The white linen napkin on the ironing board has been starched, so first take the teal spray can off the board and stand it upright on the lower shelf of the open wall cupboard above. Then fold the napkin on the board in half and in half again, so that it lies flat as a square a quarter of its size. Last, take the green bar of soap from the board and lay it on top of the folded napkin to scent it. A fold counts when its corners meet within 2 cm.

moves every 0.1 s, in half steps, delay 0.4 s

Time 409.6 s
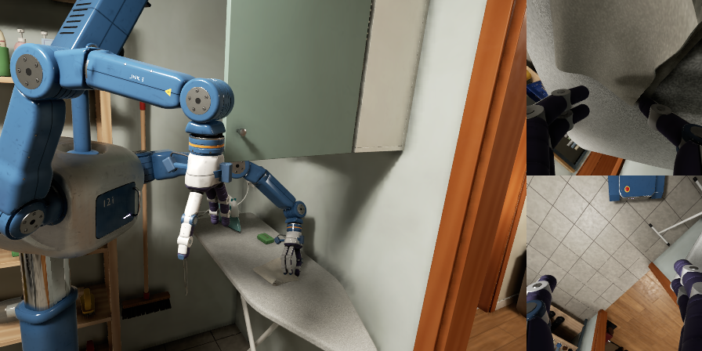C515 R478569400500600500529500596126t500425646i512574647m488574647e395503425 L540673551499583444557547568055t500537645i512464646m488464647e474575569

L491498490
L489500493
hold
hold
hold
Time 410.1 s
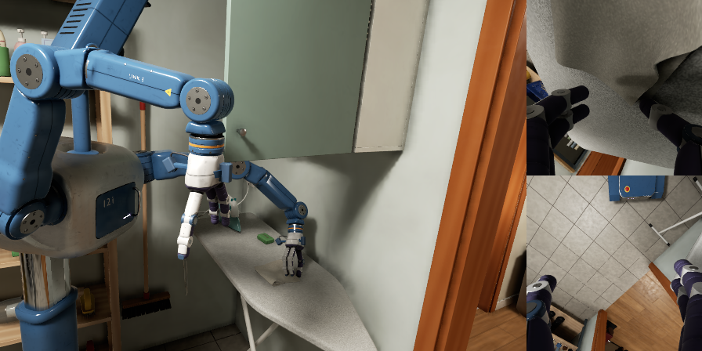C515 R478569400500600500529500596126t500425646i512574647m488574647e395503425 L542672548499583444557546568056t500537645i512464646m488464647e474575567

L485496500
L485490500t500501501
L487484500
L489482497t500499500
L488484487
L489488478
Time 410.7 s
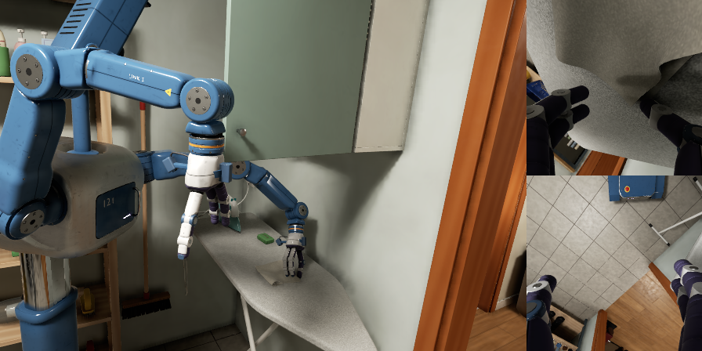C515 R478569400500600500529500596126t500425646i512574647m488574647e395503425 L542672548499583444557546568057t500538645i512464646m488464647e474574567

L490494476
L492496480
L492496488
L491496499
hold
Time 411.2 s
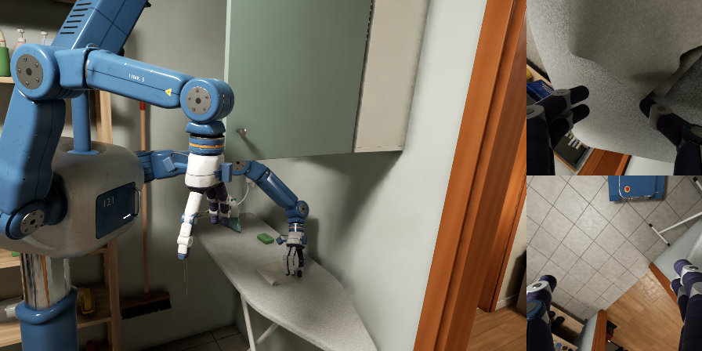C515 R478569400500600500529500596126t500425646i512574647m488574647e395503425 L542670543499583444556547568056t500537645i512464646m488464647e475571565

hold
hold
hold
L493496504
hold
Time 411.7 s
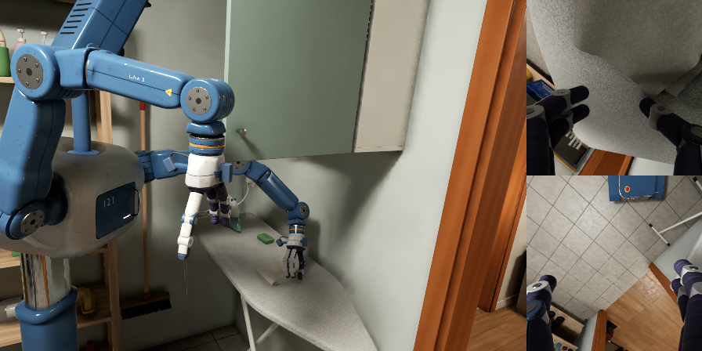C515 R478569400500600500529500596126t500425646i512574647m488574647e395503425 L542670541498583444556547568056t500537645i512464646m488464647e475570564

L493496504
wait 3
L491496505
L489500506
L490502507
L490502507
hold
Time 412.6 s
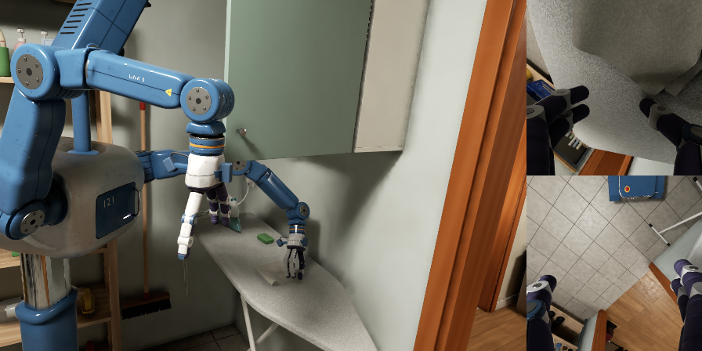C515 R478569400500600500529500596126t500425646i512574647m488574647e395503425 L542670541498583444556547568056t500537645i512464646m488464647e475570564

L491498505
L491498505
L491500505
hold
L490498503
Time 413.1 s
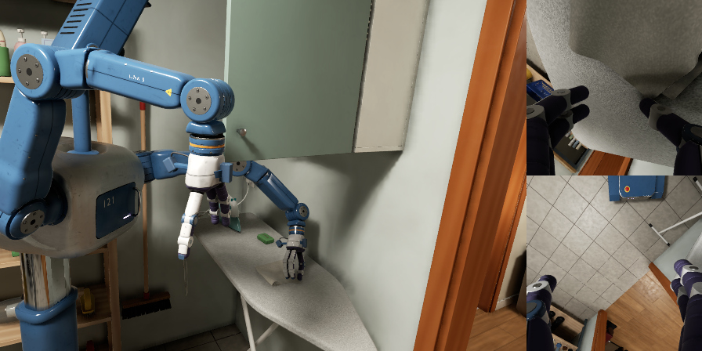C515 R478569400500600500529500596126t500425646i512574647m488574647e395503425 L541671542498583444556547568056t500537645i512464646m488464647e475571564

L490498503
L490498503
L491498505
L491500505
hold
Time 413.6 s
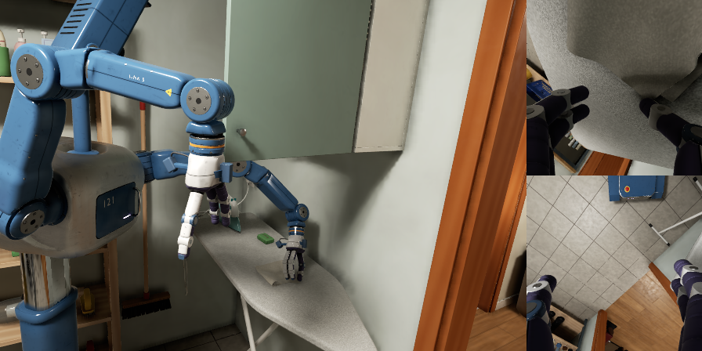C515 R478569400500600500529500596126t500425646i512574647m488574647e395503425 L541672542498583444556547568056t500537645i512464646m488464647e475572564

L490500503
R494500502 L490496503
hold
hold
hold
L489496504
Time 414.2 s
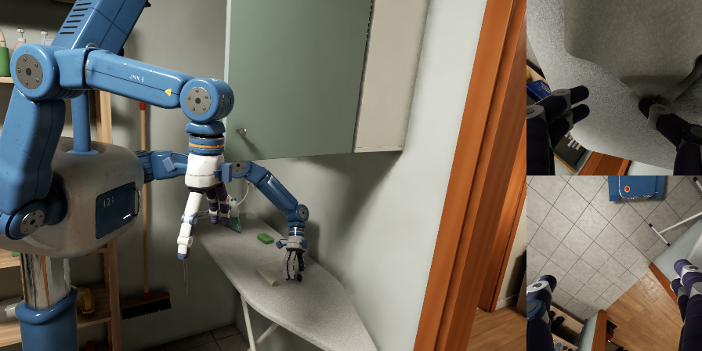C515 R478569400500600500529500596126t500425646i512574647m488574647e395503425 L542672542499583444557547568055t500536645i512464646m488464647e475573564

hold
Lt500501500
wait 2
L489498504
L489500504
L489500506t500501501
L490500507
L491500511t500502501
L490500514501500502500
L488500514t500504500
L488500514
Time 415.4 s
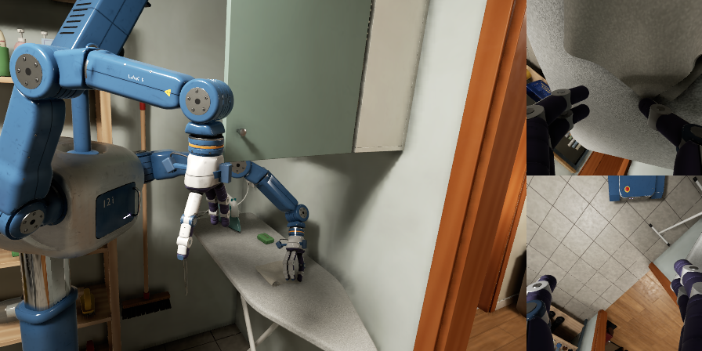C515 R478569400500600500529500596126t500425646i512574647m488574647e395503425 L542673542499583444557547568054t500536646i512464646m488464647e475573564

L488500514
L485498513t500505500
L483498514
L483500512
hold
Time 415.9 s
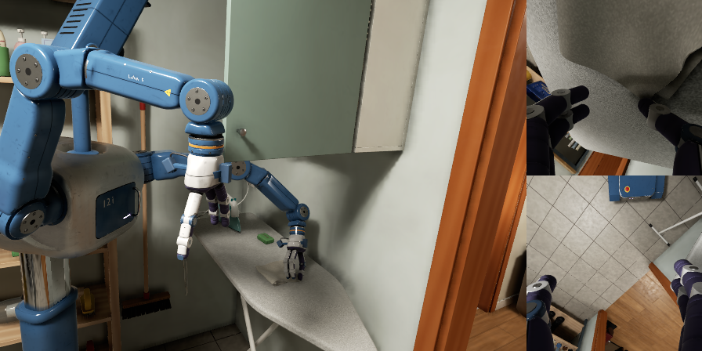C515 R478569400500600500529500596126t500425646i512574647m488574647e395503425 L543673545498583444557546568055t500536645i512464646m488464647e475575565

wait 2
L484500503
L484498503
L484492503
L484484503
L482476503t500500501
L475476508500498500500t500498500
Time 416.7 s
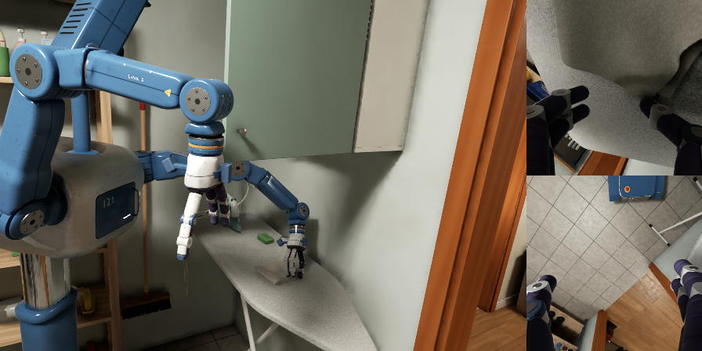C515 R478569400500600500529500596126t500425646i512574647m488574647e395503425 L543672547499583444557546568056t500538645i512464646m488464647e475575566

L462482512t500497500
L455490516
L457494518
L465496515
L480496510
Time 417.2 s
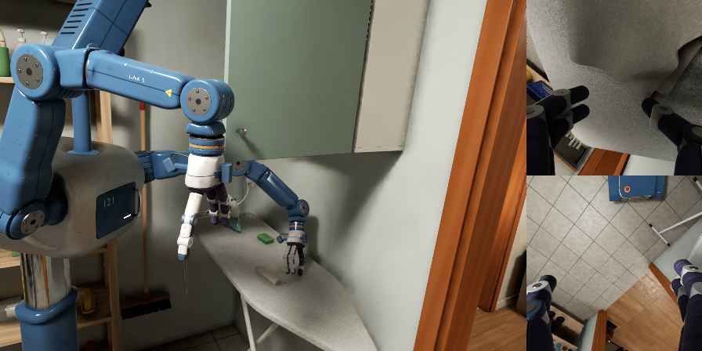C515 R478569400499600500529500596126t500425646i512574647m488574647e395503425 L540669547498583444557547568058t500539646i512464646m488464647e473568569

hold
hold
hold
L493496504
L493498504
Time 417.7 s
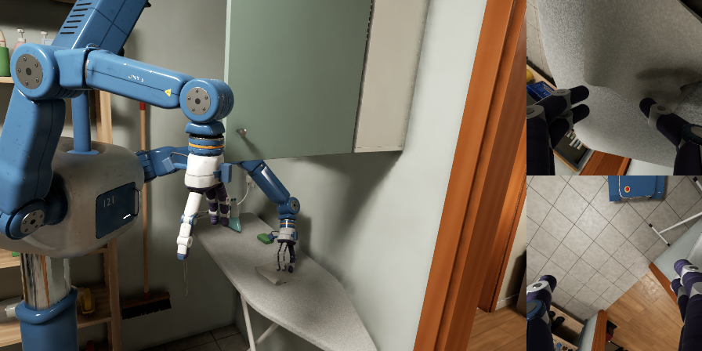C515 R478569400500600500529500596126t500425646i512574647m488574647e395503425 L533668550499583444557547568056t500537646i512464646m488464647e471564574

L493500504
L493500504
L493500504
hold
L494498506
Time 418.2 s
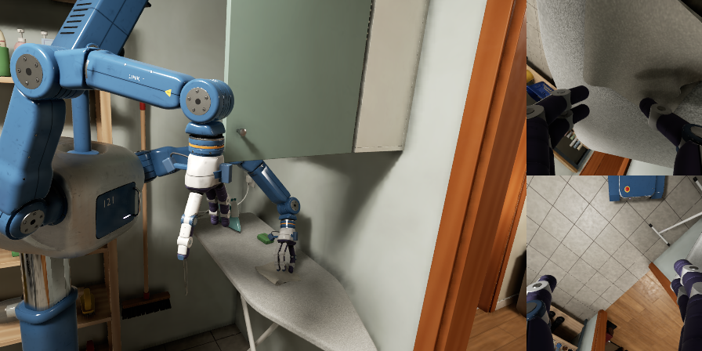C515 R478569400500600500529500596126t500425646i512574647m488574647e395503425 L533669549499583444557547568056t500537646i512464646m488464647e471564573

L494500506
hold
L493498504
L493498504
L493500504
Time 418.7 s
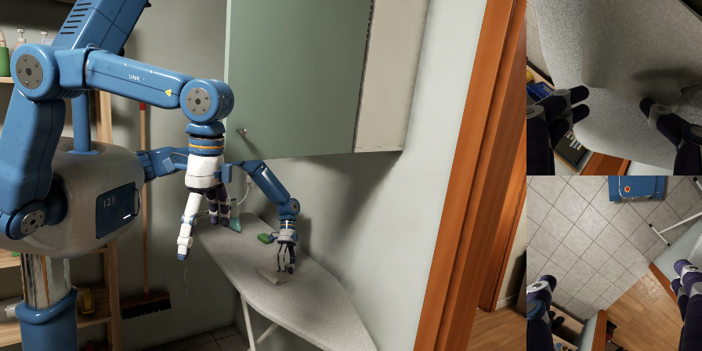C515 R478569400500600500529500596126t500425646i512574647m488574647e395503425 L533669549498583444557547568056t500537646i512464646m488464647e471565573

hold
L494498506
L494498506
hold
L495498504
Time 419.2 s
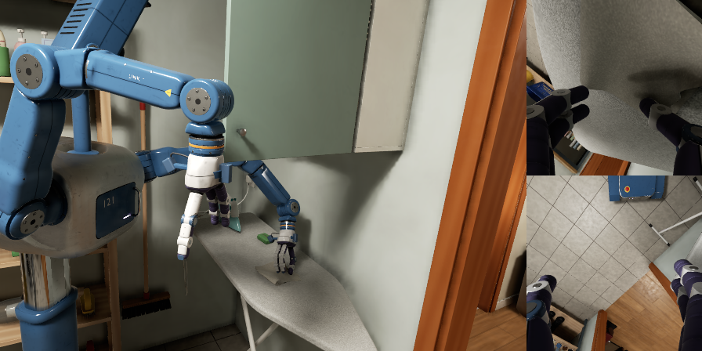C515 R478569400500600500529500596126t500425646i512574647m488574647e395503425 L533670549498583444557547568056t500537646i512464646m488464647e471566573

L495500504
L493500504
hold
L494498506
L494498506
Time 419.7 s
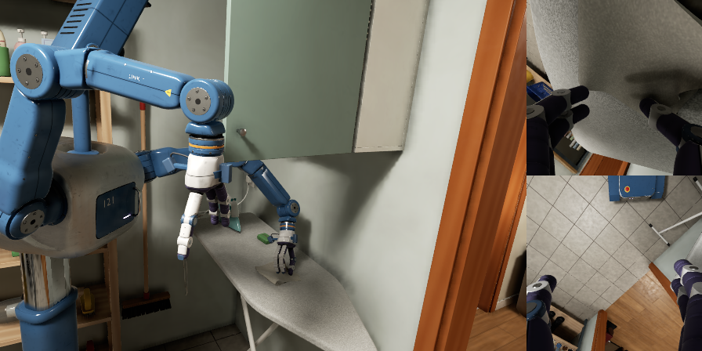C515 R478569400500600500529500596126t500425646i512574647m488574647e395503425 L534671549499583444557547568056t500537646i512464646m488464647e472566573

hold
hold
hold
hold
L492498507
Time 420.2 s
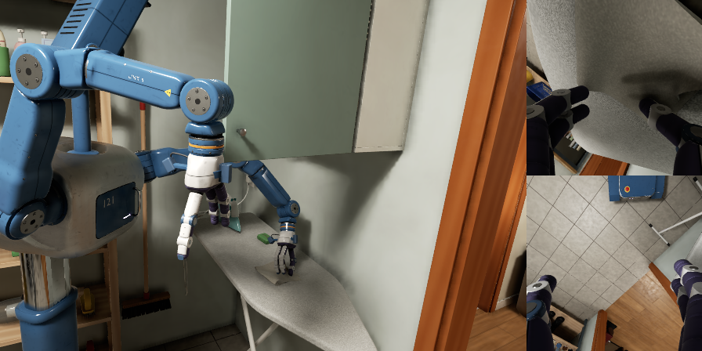C515 R478569400500600500529500596126t500425646i512574647m488574647e395503425 L534672549499583444557547568055t500537646i512464646m488464647e472567572

L493498511
L493498513
L494498514
L495496516t500502500
L495496516t500503500
L494496514
L493496511t500504500
L494496508
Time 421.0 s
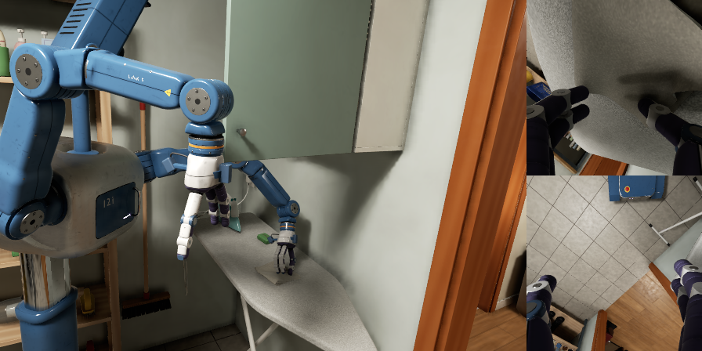C515 R478569400500600500529500596126t500425646i512574647m488574647e395503425 L534672551498583444557547568054t500535645i512464646m488464647e471567573

hold
hold
hold
hold
hold
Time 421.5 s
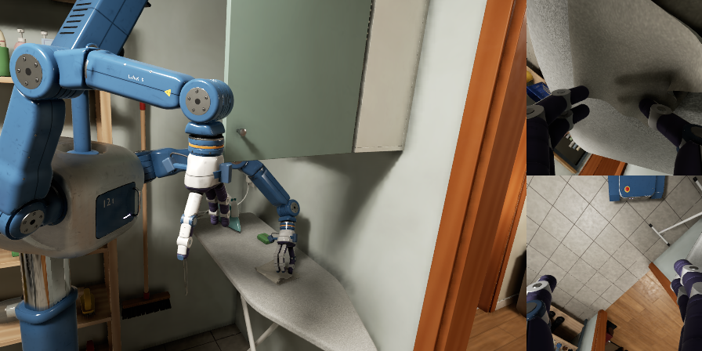C515 R478569400500600500529500596126t500425646i512574647m488574647e395503425 L534672553499583444557547568055t500537645i512464646m488464647e471568574

Lt500503501
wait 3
Lt500503500
hold
L494492506
L494486506
L495476504
L498470501t500499500
L506470492t500498500
L515476483
L523484478
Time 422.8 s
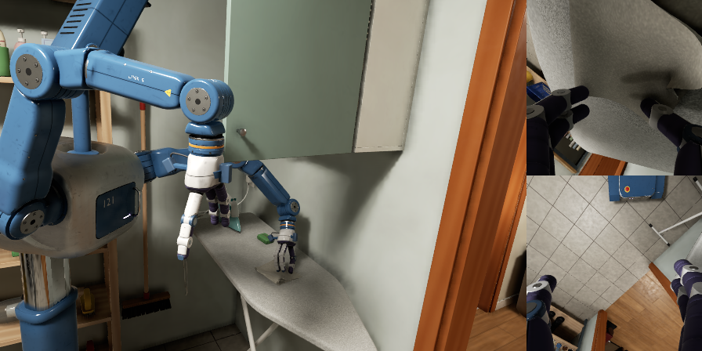C515 R478569400500600500529500596126t500425646i512574647m488574647e395503425 L534670553498583444557547568058t500539646i512464646m488464647e471566574

L521494479t500499500
L510496486
hold
L493494504
hold
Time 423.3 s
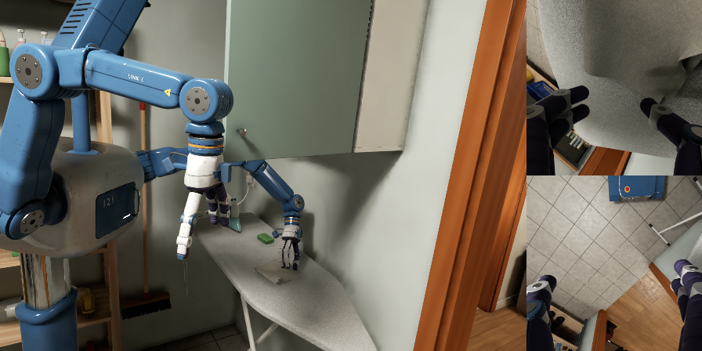C515 R478569400500600500529500596126t500425646i512574647m488574647e395503425 L539665548498583444557547568057t500538646i512464646m488464647e473567569

Lt500495500i500505500m500505500
L493498504503494501500t500488500i500512500m500512500
L494498506505488503500t500488500i500512500m500512500
L497498511509480503500t500487500i500512500m500512500
L498498513512474505500t500497499i500502499m500502499
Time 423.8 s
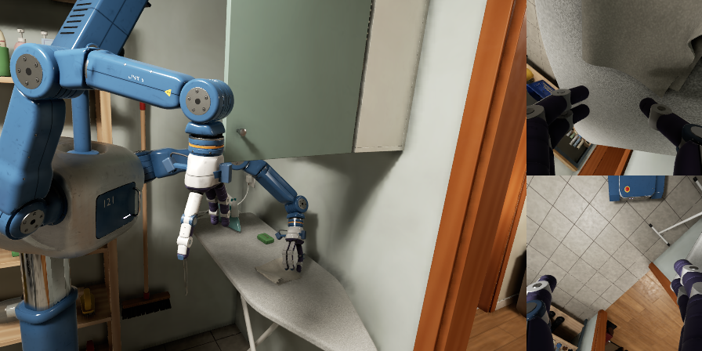C515 R477569400500600500529500596126t500425646i512574647m488574647e395503425 L541665547498583444557547568056t500537646i512464646m488464647e473567569

L498500515513470507500t500486495i500510497m500510497
L498502515515466508500t500496500i500505500m500505500
L498502515515464508500i500503501m500503501
L500500515515464508500t500503502i500498501m500499501
L500500515515466508500t500488496i500509497m500509497
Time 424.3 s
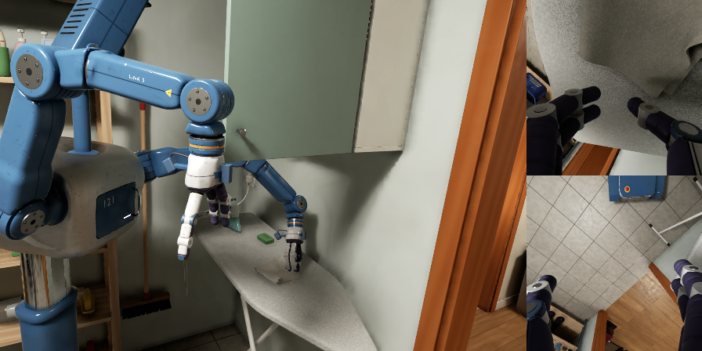C515 R478569400500600500529500596126t500425646i512574647m488574647e395503425 L542666548504586449544544578029t500523645i512477646m488477646e472563569

L500502515516466510500t500500501i500501500m500501500
L500502515516466510500t500493498i500505499m500506499
L500502515515466508500t500506502i500497502m500497502
L500502515515466508500
L500502515515464508500
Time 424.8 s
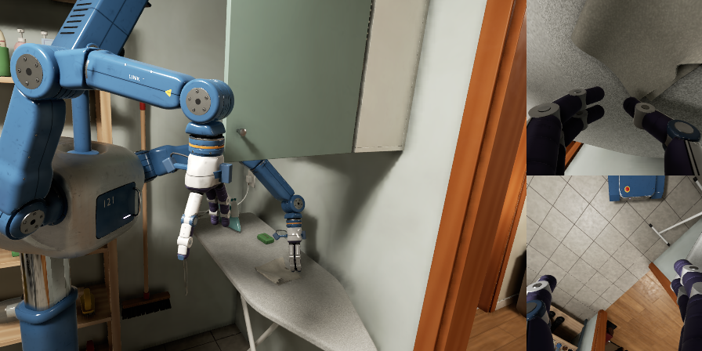C515 R478569400500600500529500596126t500425646i512574647m488574647e395503425 L543668551510592463514535593012t500514644i512485645m488485645e472559568

L500502515515464508500
L500502515515464508500m500499500
L502502514515466508500
L500502515515468508500
L497504511513474507500
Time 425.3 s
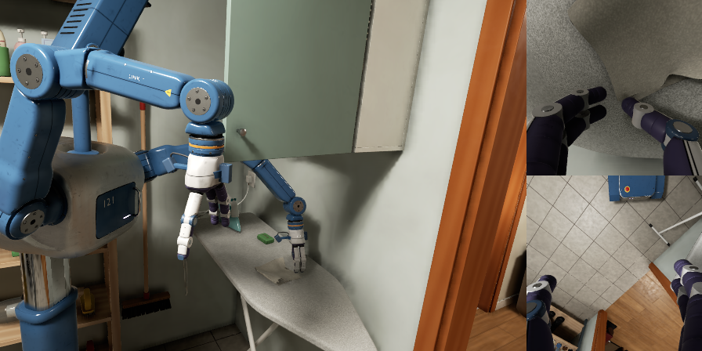C515 R478569400500600500529500596126t500425646i512574647m488574647e395503425 L545670554512597479483523596018t500518645i512483647m488483647e473558564

L497506509508480504500
L494506508505488503500
hold
hold
hold
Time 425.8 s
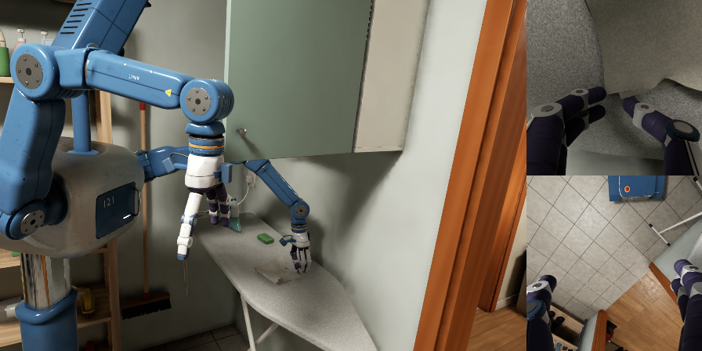C515 R478569400500600500529500596126t500425646i512574647m488574647e395503425 L547671556509599494457510590018t500518645i512483647m488483647e475561559

hold
L493502504
L493506504
L494506506
L495504506
L495502504
L493502504
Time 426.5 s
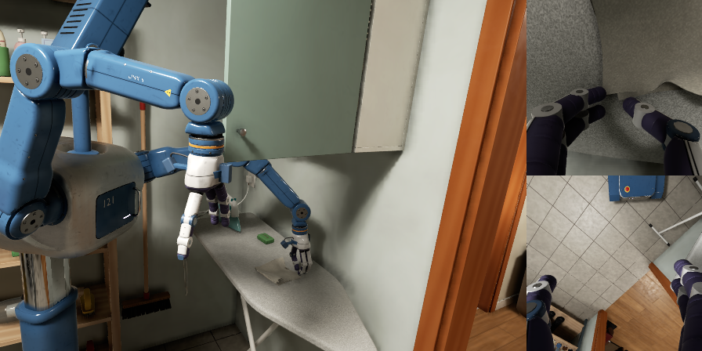C515 R478569400500600500529500596126t500425646i512574647m488574647e395503425 L548673556508600495454508588018t500518645i512483647m488483647e475562558

hold
L491498505
L491498505
L492500507
hold
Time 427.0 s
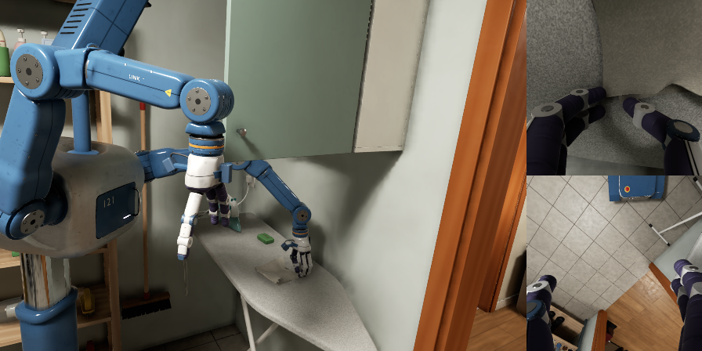C515 R478569400500600500529500596126t500425646i512574647m488574647e395503425 L548675556508600495454508588018t500518645i512483647m488483647e476564557

L492498507
L493498504
L491500505
hold
L492500507
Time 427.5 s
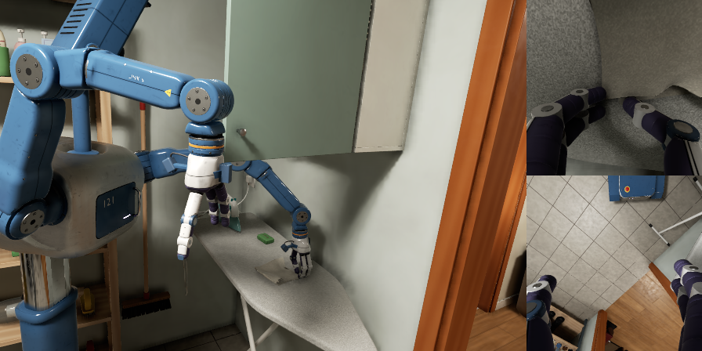C515 R478569400500600500529500596126t500425646i512574647m488574647e395503425 L548676556508600495454508588018t500518645i512483647m488483647e476565557

hold
R496500501 L493496504
hold
Lt500501501
hold
R494498502
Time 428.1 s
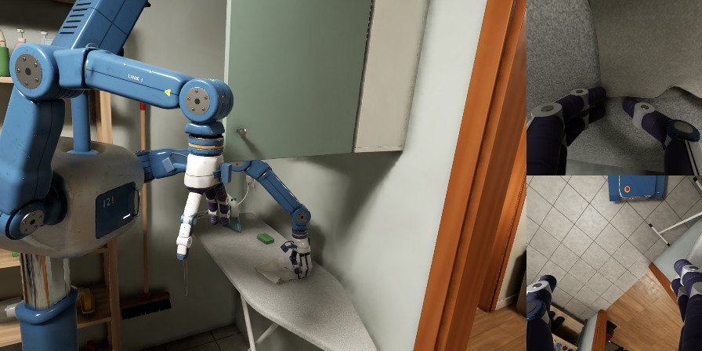C515 R477569400500600500529500596126t500425646i512574647m488574647e395503425 L548676556508600495454508588018t500518645i512483647m488483647e476565557

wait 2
Lt500501500
L492500507t500499500i500502500m500502500
Lt500494498i500504499m500504499
Lt500488496i500508497m500508497
L493500504t500484494i500511496m500511496
Lt500490496i500508497m500508497
Lt500498500i500503500m500503500
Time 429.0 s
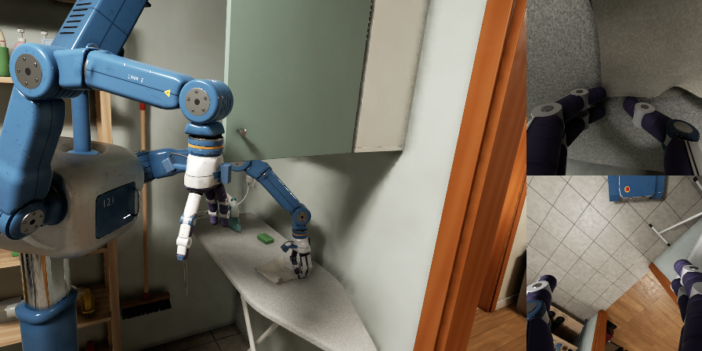C515 R477569400500600500529500596126t500425646i512574647m488574647e395503425 L548676556508600495454508588017t500518645i512484647m488483647e476565557

Lt500503502i500500501
Lt500504503i500498502m500498502
Lt500507504i500495503m500495503
Lt500506503m500496502
Lt500503502i500497502m500499501
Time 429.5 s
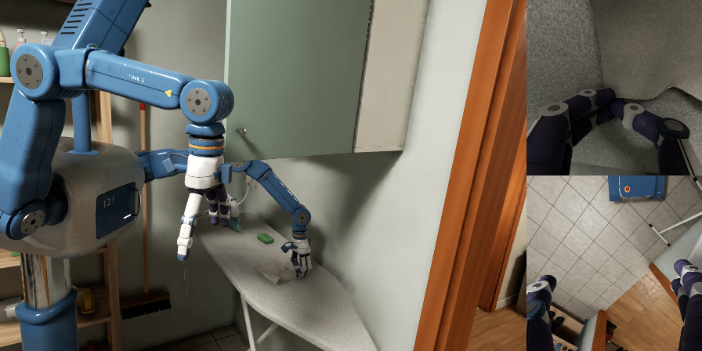C515 R478569400500600500529500596126t500425646i512574647m488574647e395503425 L548677556508600495454508588000t500505641i512493644m488493644e476565557

Lt500497499i500501500m500503499
Lt500492496i500506497m500507497
Lt500490496i500508497m500509497
Lt500494498i500506498m500505498
Lt500499500i500502500m500502500
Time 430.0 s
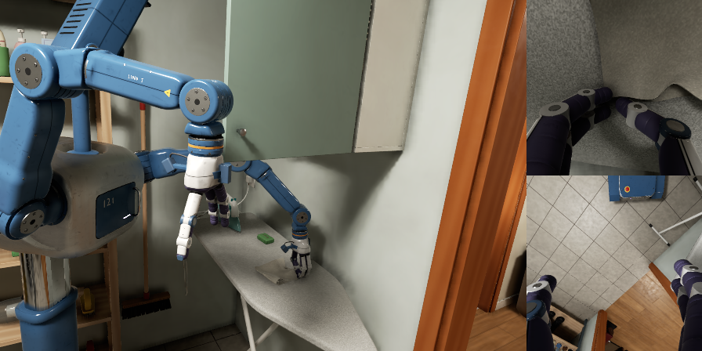C515 R477569400500600500529500596126t500425646i512574647m488574647e395503425 L548677556508600495454508588003t500510645i512490646m488490646e476565557

Lt500501501m500500501
Lt500502501i500499501
Lm500499501
Lt500502501i500498501
Lt500503501m500499500
L492494507m500499500
L492492507t500502501
L494486506i500498501m500499500
L493482504t500501501
L494480506t500504501i500497501m500497501
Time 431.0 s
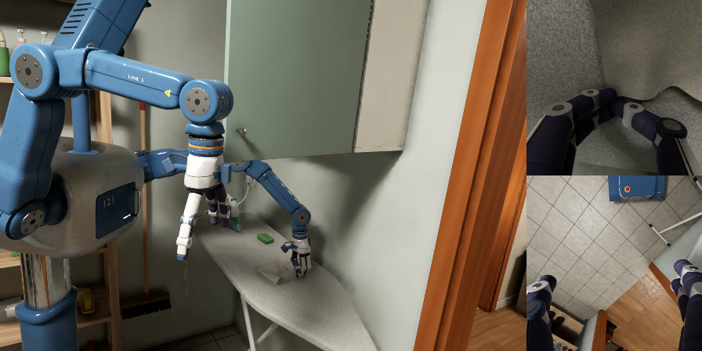C515 R477569400500600500529500596126t500425646i512574647m488574647e395503425 L548677556508600495454508588000t500506644i512494645m488493646e476565557

L494480508t500503501
L494484508
hold
hold
R494500502 L490478509503500503500t500505500i500495500m500495500
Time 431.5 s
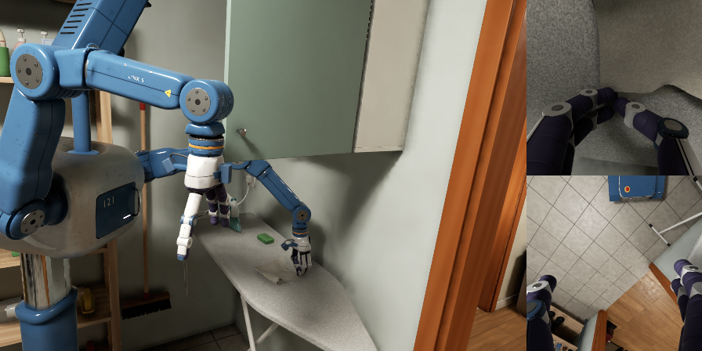C515 R477569400500600500529500596126t500425646i512574647m488574647e395503425 L548674556508600495454508588001t500510645i512491646m488492646e476563558

L486460515506500506500
L481444525507498508500
L473438536507498510500
L466452551505498509500i500499500m500499500
L457474564504498505500
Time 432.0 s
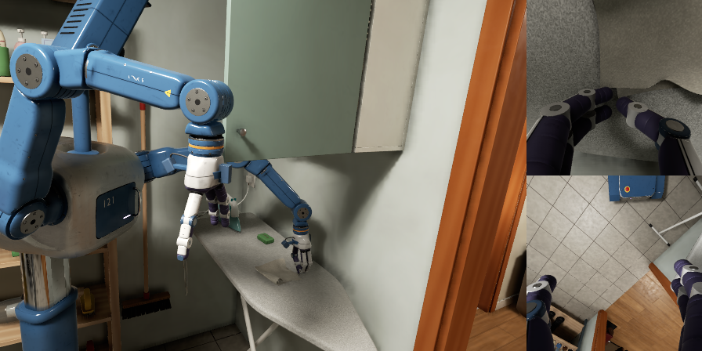C515 R477569400499600500529500596126t500425646i512574647m488574647e394503425 L548670557507600496454507589008t500513645i512488646m488488647e475560558

L456488566
L460494561
L468496544
L479496526
L485496513503500501500
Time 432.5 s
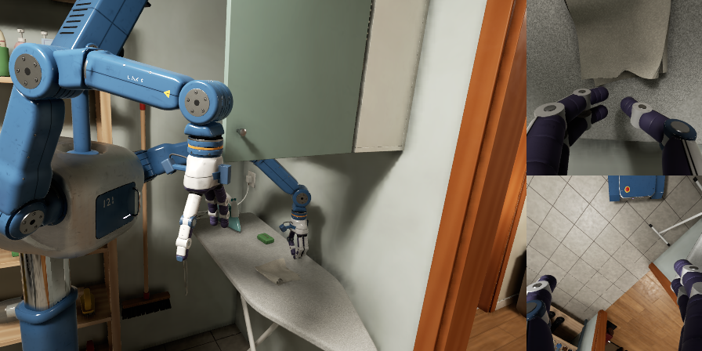C515 R477569400499600500529500596126t500425646i512574647m488574647e394503425 L541660568501600499453501588013t500516645i512485646m488485647e470552568

L490496507
hold
hold
L485496498505496503500t500506500i500494500m500494500
L479496492510492505500t500516500i500484500m500484500
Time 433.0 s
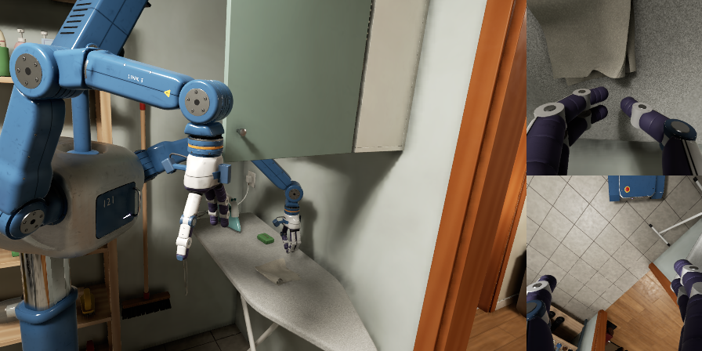C515 R477569400500600500529500596126t500425646i512574647m488574647e394503425 L537660575500600500454500589013t500516645i512485646m488485647e467551574

L475498487513490507500
L474502483513488507500
L474506483511488507500
L475510487510490505500
L478514490508494504500t500501500
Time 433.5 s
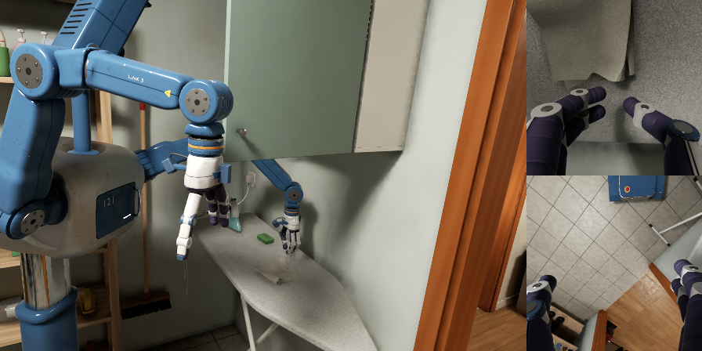C515 R477569400500600500529500596126t500425646i512574647m488574647e394503425 L536660573498600504451496587031t500525646i512477647m488477647e468550571

L481516493
L484518497503498501500
L485520500
L485518505
L484518509
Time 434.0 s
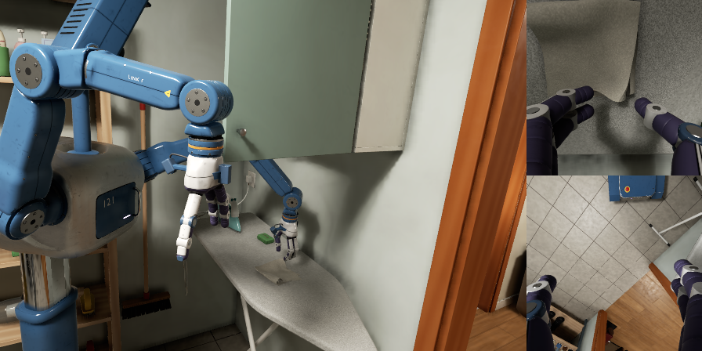C515 R477569400500600500529500596126t500425646i512574647m488574647e394503425 L531664568493599511445487583045t500532645i512469647m488469647e470550565

L484516516
L483514518
L481508521
L481504521
L482502522
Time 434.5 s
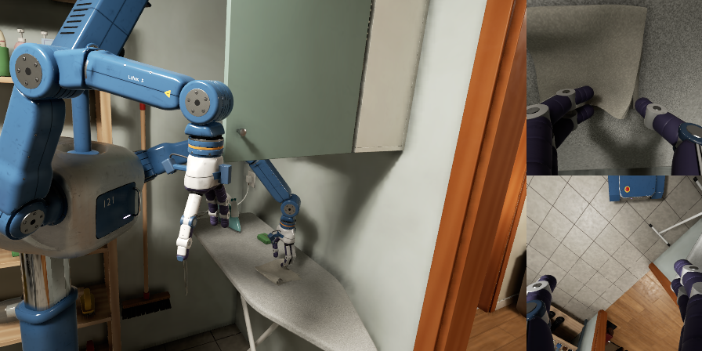C515 R477569400500600500529500596126t500425646i512574647m488574647e394503425 L529670568492599512445486582046t500532645i512469647m488469647e471553565

L482500522
L482498522
L481496521
L481496521
L481494521
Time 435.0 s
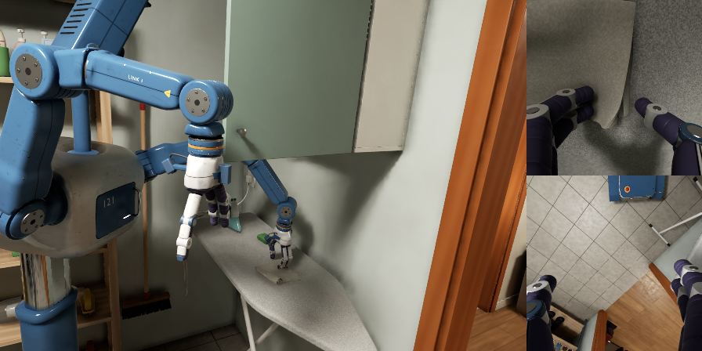C515 R477569400500600500529500596126t500425646i512574647m488574647e394503425 L526673572493599512445486582046t500532645i512469647m488469647e470554568

L483494520
L485494517
hold
hold
hold
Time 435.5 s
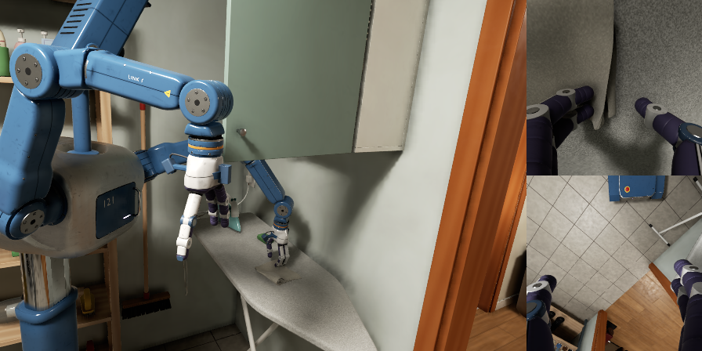C515 R477569400500600500529500596126t500425646i512574647m488574647e394503425 L524673576493599512445486582046t500532645i512469647m488469647e469554573

hold
hold
L490488509
L488478510
L487466511
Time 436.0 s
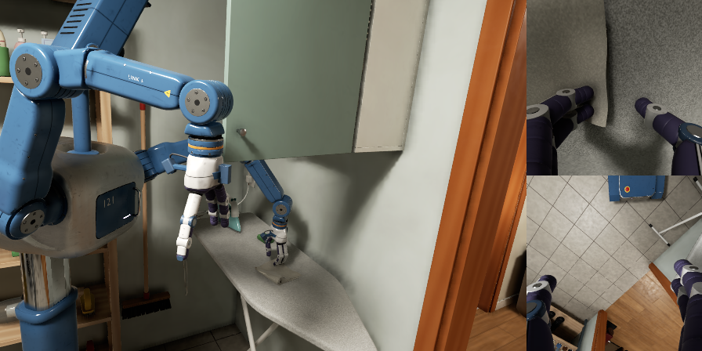C515 R477569400500600500529500596126t500425646i512574647m488574647e394503425 L523673577493599512445486582046t500532645i512469647m488469647e468554573

L488458510
L496450508500500500500
L506448505497502499500
L530460495492506496500
L553476488489510493500
